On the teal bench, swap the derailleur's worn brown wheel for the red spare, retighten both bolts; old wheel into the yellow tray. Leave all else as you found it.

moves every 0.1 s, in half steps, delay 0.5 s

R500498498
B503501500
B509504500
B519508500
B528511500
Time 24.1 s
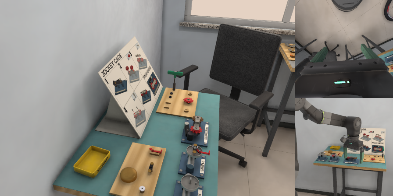C532 R666599429500600500433500426110e713504358

B537514499
B544518499
B551521500
B556522500
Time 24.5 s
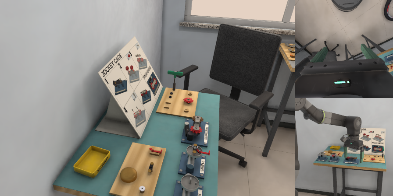C532 R664599430500600500433500426110e711504359

B559523499
B561525499
B562525499
R500500498 B562525500
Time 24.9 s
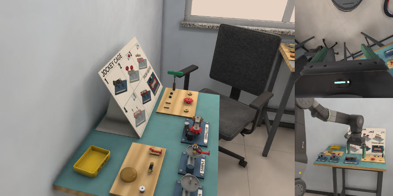C532 R646599437500600500433500426110e696504365

B560524500
B556522499
B551520499
B545518500
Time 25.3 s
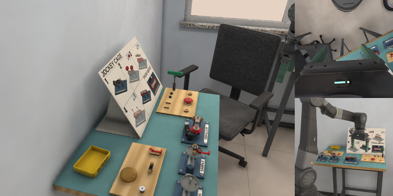C532 R619599447500600500433500426110e670504374

R502498498 B538515500
B530512499
B521509499
B511505500
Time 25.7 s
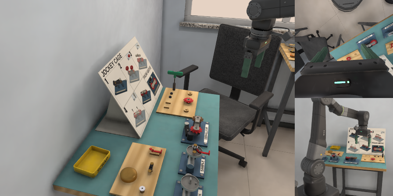C532 R593600457500600500433500426110e643504384

hold
hold
hold
hold
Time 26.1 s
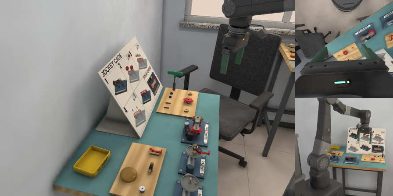C532 R578600463500600500433500426110e626504391

hold
hold
R485506519500518500490
R468516544500534500500
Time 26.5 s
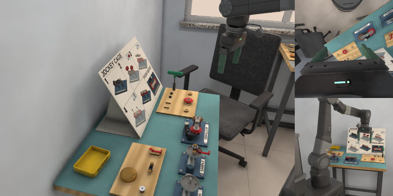C532 R577599463500600500433500426110e623504392

R453526565500540500500
R443528580500540500500
R438530585500540500500
R438532585502540500500
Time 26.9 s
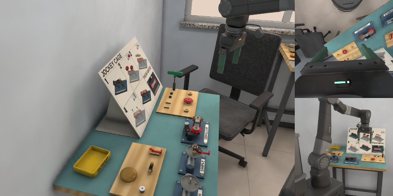C532 R576600463500600500431500427110e623504392

R438532585502540500500
R438530585502540500500
R441530583502540500500
R444528578502540500500
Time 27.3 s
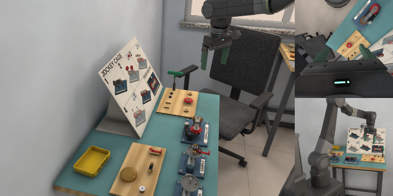C532 R565605479500600500413500451100e612510404

R447524570502540502500
R454522561502540502500
R462518553502540500500
R468516544500538500500
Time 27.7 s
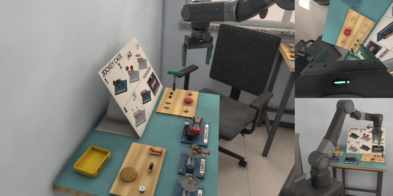C532 R551612498501600500402501480100e598523421

R474512535500524500500
R479510528
R486506517
R493502511502500502500
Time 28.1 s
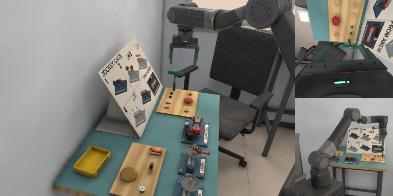C532 R540618513500600500401500511100e587539434

R497500503
hold
hold
hold
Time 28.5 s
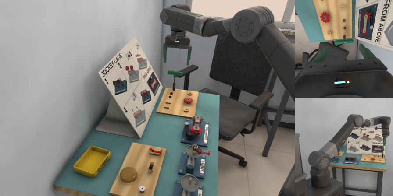C532 R534621521501600500403501526100e582552441

hold
hold
R503496497
hold
hold
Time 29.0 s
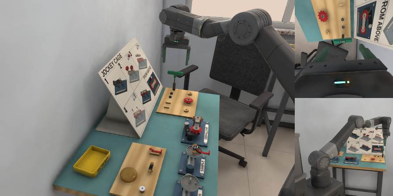C532 R533621522500600500403500526100e581554442

R500498498
hold
R501502496
R502522492
R503542488
R503556488
R502558492
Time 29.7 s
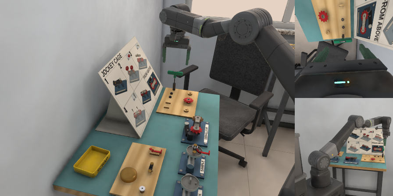C532 R533621522500600500403500526100e581554442

R503554497500498500500
R502544498
R502530498
R500520498
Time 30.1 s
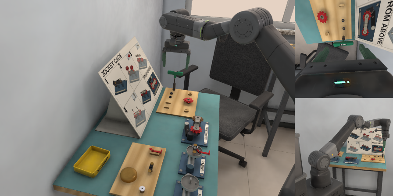C532 R534627520500600500403500526100e581553442

hold
R501502496
R500498498500500500460
R500498498500500500460
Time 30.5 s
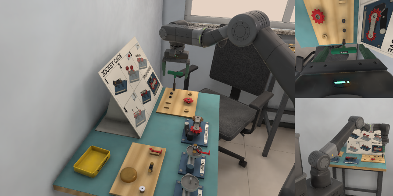C532 R534639520500600500403500525100e580556443

R500498498500500500460
hold
R502498498500500500460
R502498498500500500460
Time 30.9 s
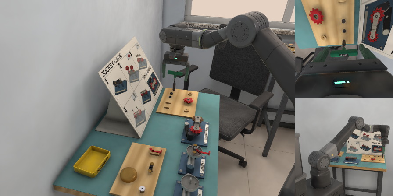C532 R534641520500600500403500525100e580556443

R500498498500500500490
R500498498502500500490
R500498498502500500490
hold
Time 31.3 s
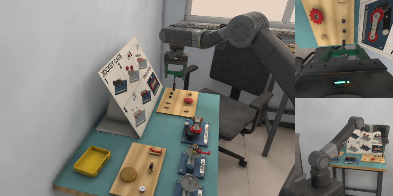C532 R534641520500600500403500525075e579557443

hold
hold
hold
hold
R502476498
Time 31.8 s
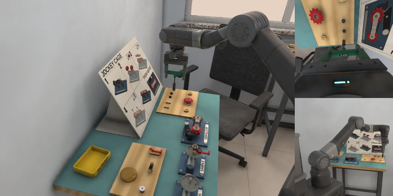C532 R534641520500600500403500525075e580556443

R502454498
R500444498
R501448496500504500500
R503454488498516500500
R506464475500528500500
R512474445500538500500
R519480416500544500500
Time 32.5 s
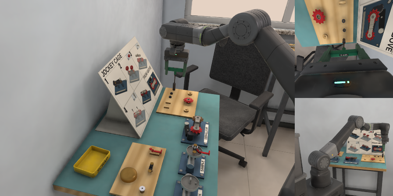C532 R534635520500600500403500525075e580554442

R522488400500546498500
R525494397500546498500
R523496397500546500500
R525496395498546500500
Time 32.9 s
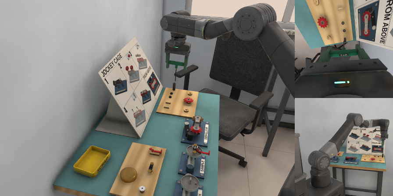C532 R535626516500600500408500539075e582549439

R525496395498546500500
R523496398500546500500
R522496402500546500500
R522498409500546500500
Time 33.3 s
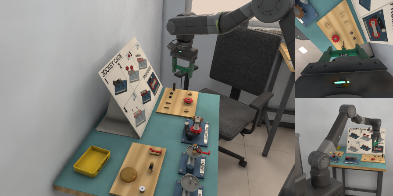C532 R539624495500600501427500569075e588532426

R520498418498546500500
R516498428498546500500
R515498440500546500500
R514498448500546500500
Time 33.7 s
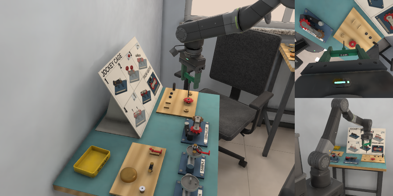C532 R544624472500600501456500590075e594520411

R512496457500546500500
R507498467500544500500
R505498477500528500500
R505498487500512500500
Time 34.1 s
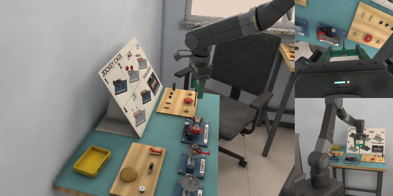C532 R548624455500600500490500599075e600513401

R504498493
hold
hold
R502498500
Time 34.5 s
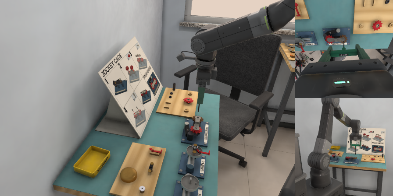C532 R550624446500600500523500597075e604510395

hold
hold
hold
hold
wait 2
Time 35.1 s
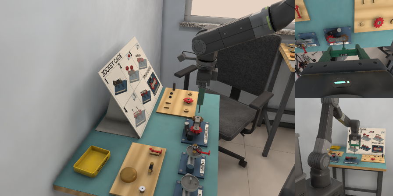C532 R550623445500600500525500597075e604510394

R502500500
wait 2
R502498498
R502504498
R502514500
R500520502
R500518502
R500514500
R502512498
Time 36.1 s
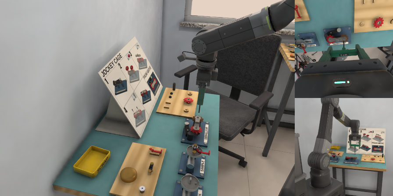C532 R550624445500600500525500597075e604510394

R502510498
hold
hold
R502500498500456500500
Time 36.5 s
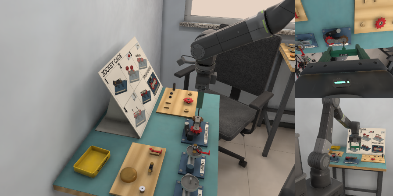C532 R550628446500600500525500597075e602511396

R502500498500410500500
R502500498500394500500
R502500500498392500500
R502500500498392500500
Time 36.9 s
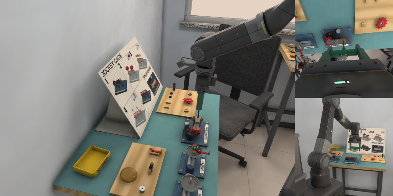C532 R550629446500600500525500597075e601512396

R502500500500394500500
R502500498502394500500
R502500500500392500500
R500500500500392500500
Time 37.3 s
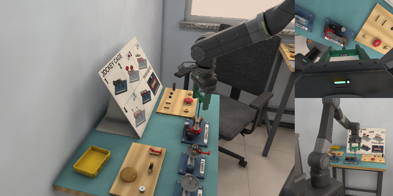C532 R550629446500600500462500593075e601511396

R500500500500394500500
R500500500502394500500
R502500500500392502500
R500500500500392502500
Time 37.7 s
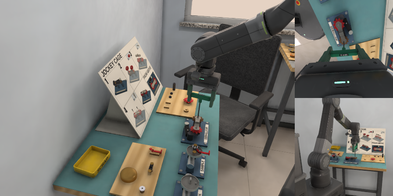C532 R550629446500600500407500536075e601511396

R500500500502394502500
R500500500502394500500
R500500500500392502500
R500500500500392502500
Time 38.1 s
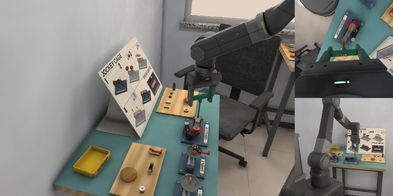C532 R550629446500600500410500456075e601512396

R500500500500394502500
R500500500502392502500
R500502500500392502500
R500502500500394502500
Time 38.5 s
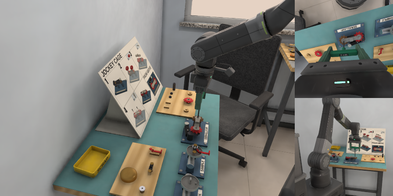C532 R550629446500600500470500405075e601512396

R500502498500394502500
R500502498502392502500
R500502498500392502500
R500502498500394502500
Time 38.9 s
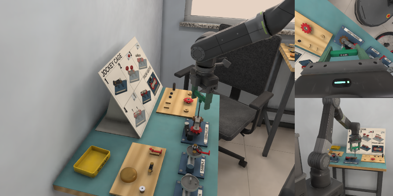C532 R550629446500600500550500413075e601512396

R500500498500400502500
R500494498500438500500
R500488498500486500500
R500488498500542502500
